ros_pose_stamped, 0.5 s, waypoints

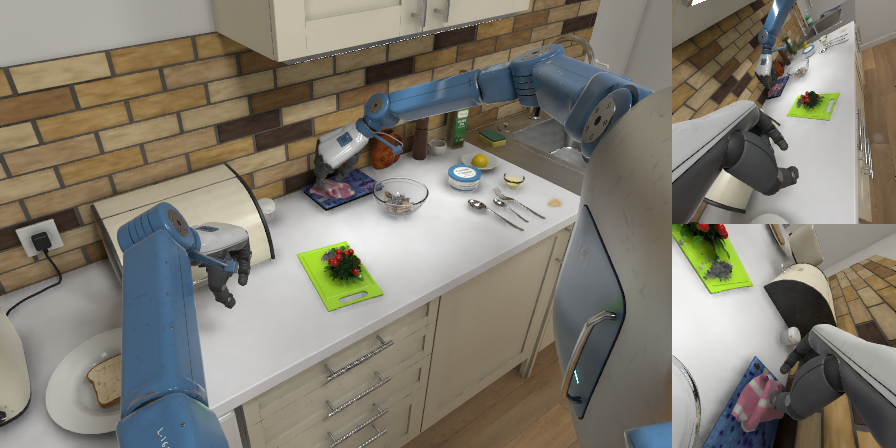R 647 -859 997, 31 -31 -90, 73 68 2, 21, tips 21 37 176, 22 97 178, 9 62 105, -14 57 93, -30 56 85. L 710 -230 1105, -2 -11 -99, 11 99 -11, 20, tips 21 -37 177, 22 -96 178, 9 -62 105, -14 -57 94, -30 -55 85. Camera 370 439 1765, 16 -80 -58, -98 -19 -2
right_pose: {position: {x: 0.6466, y: -0.8593, z: 0.9972}, orientation: {x: 0.392, y: 0.892, z: -0.082, w: 0.209}}
right_gripper: {position: 0.0211}
right_thumb: {thumb_x: 0.0213, thumb_y: 0.0370, thumb_z: 0.1763}
right_index: {index_x: 0.0218, index_y: 0.0966, index_z: 0.1784}
right_middle: {middle_x: 0.0093, middle_y: 0.0622, middle_z: 0.1050}
right_ring: {ring_x: -0.0136, ring_y: 0.0568, ring_z: 0.0934}
right_little: {little_x: -0.0301, little_y: 0.0558, little_z: 0.0848}
left_pose: {position: {x: 0.7097, y: -0.2297, z: 1.1050}, orientation: {x: -0.054, y: -0.997, z: 0.053, w: 0.005}}
left_gripper: {position: 0.0200}
left_thumb: {thumb_x: 0.0215, thumb_y: -0.0372, thumb_z: 0.1766}
left_index: {index_x: 0.0217, index_y: -0.0956, index_z: 0.1782}
left_middle: {middle_x: 0.0091, middle_y: -0.0615, middle_z: 0.1052}
left_ring: {ring_x: -0.0143, ring_y: -0.0573, ring_z: 0.0941}
left_little: {little_x: -0.0299, little_y: -0.0551, little_z: 0.0850}

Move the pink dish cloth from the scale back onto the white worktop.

right_pose: {position: {x: 0.6465, y: -0.8594, z: 0.9551}, orientation: {x: 0.390, y: 0.893, z: -0.084, w: 0.210}}
right_gripper: {position: 0.0213}
right_thumb: {thumb_x: 0.0212, thumb_y: 0.0372, thumb_z: 0.1763}
right_index: {index_x: 0.0218, index_y: 0.0956, index_z: 0.1774}
right_middle: {middle_x: 0.0092, middle_y: 0.0621, middle_z: 0.1050}
right_ring: {ring_x: -0.0137, ring_y: 0.0567, ring_z: 0.0933}
right_little: {little_x: -0.0298, little_y: 0.0559, little_z: 0.0848}
left_pose: {position: {x: 0.7097, y: -0.2295, z: 1.1052}, orientation: {x: -0.054, y: -0.997, z: 0.053, w: 0.005}}
left_gripper: {position: 0.0199}
left_thumb: {thumb_x: 0.0210, thumb_y: -0.0369, thumb_z: 0.1764}
left_index: {index_x: 0.0213, index_y: -0.0960, index_z: 0.1781}
left_middle: {middle_x: 0.0092, middle_y: -0.0615, middle_z: 0.1051}
left_ring: {ring_x: -0.0143, ring_y: -0.0573, ring_z: 0.0940}
left_little: {little_x: -0.0295, little_y: -0.0556, little_z: 0.0848}
